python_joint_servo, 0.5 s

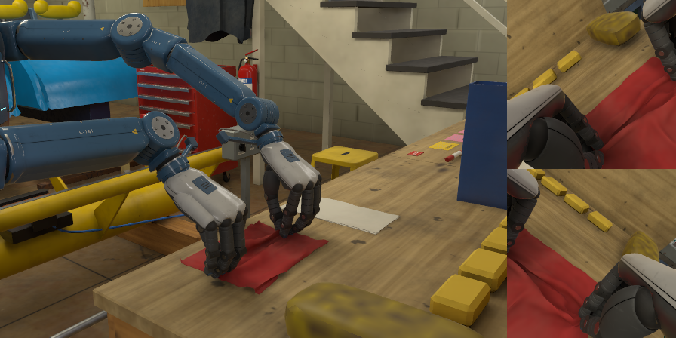R joints 59 67 -71 113 37 -77 88, 723 -442 887, 6 5 -100, 81 -59 2, 0, tips 21 57 175, 31 72 178, 6 70 177, -17 70 173, -39 73 155. L joints 95 -15 -133 42 -38 28 165, 872 -288 884, -4 -5 -100, -61 79 -1, 0, tips 21 -50 175, 29 -68 177, 6 -66 176, -18 -70 172, -40 -73 155. Torso joints 380. Camera 681 -1382 1345, 10 96 -28, 99 -11 -1
right.servo_j([1.022, 1.173, -1.237, 1.975, 0.641, -1.338, 1.539])
right.gripper.move(0.000)
right.move_thumb(0.021, 0.057, 0.175)
right.move_index(0.031, 0.072, 0.178)
right.move_middle(0.006, 0.070, 0.177)
right.move_ring(-0.017, 0.070, 0.173)
right.move_little(-0.039, 0.073, 0.155)
left.servo_j([1.651, -0.254, -2.325, 0.737, -0.668, 0.497, 2.885])
left.gripper.move(0.000)
left.move_thumb(0.021, -0.050, 0.175)
left.move_index(0.029, -0.068, 0.177)
left.move_middle(0.006, -0.066, 0.176)
left.move_ring(-0.018, -0.070, 0.172)
left.move_little(-0.040, -0.073, 0.155)
torso.move(0.380)

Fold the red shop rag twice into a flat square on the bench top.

right.servo_j([1.084, 1.203, -1.203, 2.047, 0.640, -1.424, 1.528])
right.move_thumb(0.025, 0.082, 0.166)
right.move_index(0.028, 0.053, 0.171)
right.move_middle(0.006, 0.064, 0.174)
left.servo_j([1.719, -0.171, -2.197, 0.868, -0.848, 0.463, 3.010])
left.move_thumb(0.024, -0.073, 0.167)
left.move_index(0.028, -0.054, 0.171)
left.move_middle(0.006, -0.062, 0.174)
left.move_little(-0.039, -0.074, 0.155)
